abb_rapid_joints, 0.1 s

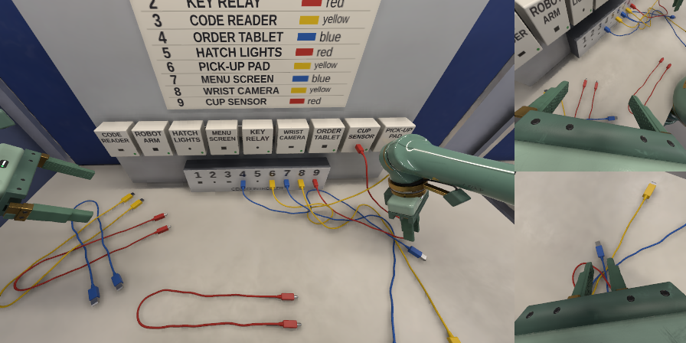R joints 83 63 -86 105 138 -144 -120, 389 -400 64, -38 -32 -87, -64 77 0, 26. L joints 102 91 -86 122 137 -74 -17, 425 316 215, 29 -57 -77, -89 -45 0, 110. Torso joints 284. Base. Head -3 44. Camera 170 -4 503, 72 -4 -70, -5 -100 0
T_ROB_R: MoveAbsJ [82.5,63.0,-86.2,105.5,137.9,-143.9,-119.6], vmax, fine, tool0;
T_ROB_R: g_MoveTo 25.7;
T_ROB_L: MoveAbsJ [101.9,91.4,-85.7,121.5,136.8,-73.6,-16.7], vmax, fine, tool0;
T_ROB_L: g_MoveTo 110.0;
Set_torso [283.7];
Set_base [0.0,0.0,0.0];
Set_head [-3.0,44.1];

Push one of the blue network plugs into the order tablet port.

T_ROB_R: MoveAbsJ [81.9,63.1,-85.9,105.6,137.1,-143.7,-120.3], vmax, fine, tool0;
Set_base [0.1,0.0,0.0];
